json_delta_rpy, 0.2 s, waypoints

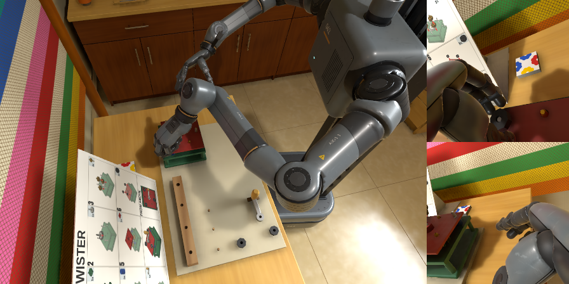R 526 -115 116, -9 80 -60, 100 9 -3, 96, tips 17 -13 122, 29 106 123, 6 107 125, -18 107 121. L 611 162 116, 0 -2 -100, -80 -60 1, 33, tips 17 -22 123, 26 -71 124, 6 -72 125, -13 -40 66. Base. Camera 508 615 827, -4 -55 -84, -100 4 2

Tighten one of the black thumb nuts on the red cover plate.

{"right": {"position": {"x": 0.1, "y": -0.2, "z": 0.0}, "thumb": {"thumb_x": 0.0, "thumb_y": 0.1, "thumb_z": 0.0}}, "left": {"position": {"x": -0.4, "y": -0.7, "z": 0.8}, "rotation": {"roll": 0.7, "pitch": 0.0, "yaw": 25.5}, "thumb": {"thumb_x": 0.1, "thumb_y": 0.2, "thumb_z": 0.0}, "index": {"index_x": 0.1, "index_y": 0.1, "index_z": -0.2}, "middle": {"middle_x": 0.0, "middle_y": -0.1, "middle_z": 0.0}, "ring": {"ring_x": -0.2, "ring_y": -0.1, "ring_z": -0.7}}, "base": {"forward": 0.1, "left": 0.1, "turn_left": 0.0}}
